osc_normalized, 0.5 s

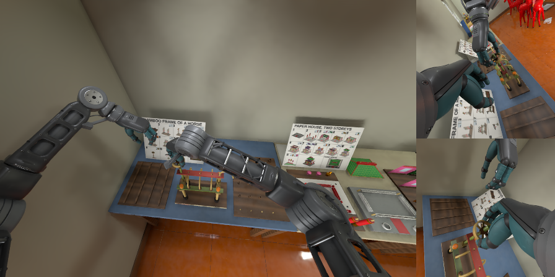R 527 160 361, -4 1 -100, 71 71 -2, 47, tips 15 16 124, 24 77 126, 6 79 125, -11 42 58. L 580 306 402, 1 0 -100, -10 100 0, 34, tips 15 -22 124, 24 -72 126, 7 -72 125, -10 -40 66. Base. Camera 237 7 855, 64 6 -76, 9 -100 0

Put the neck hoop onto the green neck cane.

[0.000, 0.000, -0.075, 0.000, 0.000, 0.000, 0.34, 0.000, 0.000, 0.000, 0.000, 0.000, 0.000, 0.000, 0.000, 0.000, 0.000, 0.000, 0.000, 0.000, 0.000, 0.000, 0.000, 0.000, 0.000, 0.28, 0.000, 0.000, 0.000, 0.000, 0.000, 0.000, 0.000, 0.000, 0.000, 0.000, 0.000, 0.000, 0.000, 0.000, 0.000]
